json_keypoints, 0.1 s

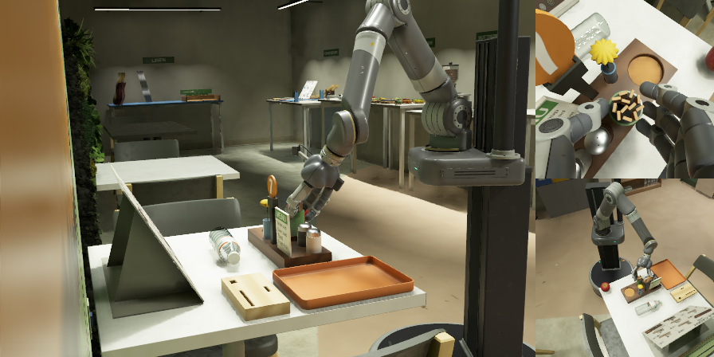R 518 279 846, 50 -28 -82, -48 -88 0, 43, tips 0 -33 176, 30 28 177, 0 33 179, -30 28 178. Base. Camera 482 1779 1214, 7 -98 -18, -100 -7 -3
{"arm": {"points": [457.7, 312.1, 944.5, 532.9, 306.6, 845.9, 502.4, 251.3, 846.0], "thumb": [0.0, -33.3, 176.1], "index": [30.3, 28.4, 177.4], "middle": [0.0, 33.1, 178.7], "ring": [-30.3, 28.5, 177.6]}, "base": [0.0, 0.0, 0.000]}

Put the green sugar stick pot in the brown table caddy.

{"arm": {"points": [457.6, 312.4, 941.8, 529.5, 300.4, 843.4, 506.1, 258.0, 843.4], "thumb": [0.0, -29.3, 175.1], "index": [30.3, 28.5, 177.3], "middle": [0.0, 26.9, 177.5], "ring": [-30.3, 29.1, 177.6]}, "base": [-0.1, 0.0, 0.000]}
